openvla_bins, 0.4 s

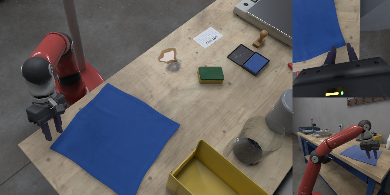R -293 112 886, 2 84 55, -53 48 -71, 34. Camera 1778, 6 -55 -83

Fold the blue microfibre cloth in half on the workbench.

125 134 126 127 126 128 79
